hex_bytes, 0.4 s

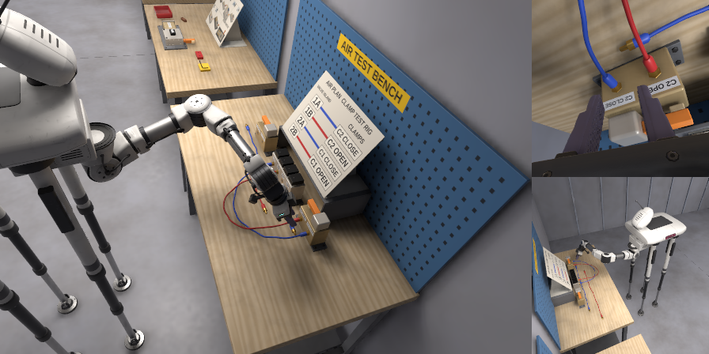R 185 899 682, 51 86 3, -6 0 100, 36. Base. Camera 1880, 8 72 69, 99 -11 0

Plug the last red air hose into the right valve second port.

8D598571A9D8814B2FAB5800800800
